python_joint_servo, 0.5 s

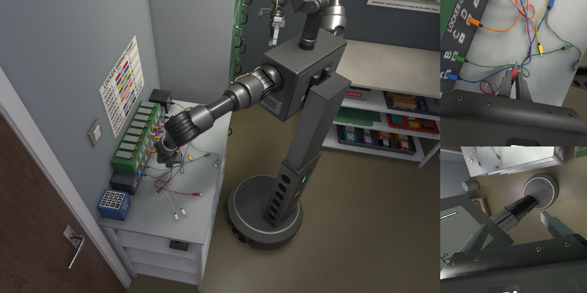R joints -38 141 51 134 -26 43 156, 317 -140 480, -34 44 -83, 59 -59 -55, 110. L joints 21 97 -80 104 -11 9 53, 279 570 115, 31 -28 -91, -67 -74 0, 11. Torso joints 929. Base. Camera -506 1051 1348, 44 -46 -77, -68 -73 5
right.servo_j([-0.668, 2.468, 0.898, 2.340, -0.450, 0.752, 2.717])
right.gripper.move(0.110)
left.servo_j([0.361, 1.686, -1.398, 1.821, -0.191, 0.157, 0.931])
left.gripper.move(0.011)
torso.move(0.929)
base.move(0.000, 0.000, 0.000)

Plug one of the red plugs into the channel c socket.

left.servo_j([0.422, 1.572, -1.350, 1.902, -0.231, -0.401, 1.810])
left.gripper.move(0.000)
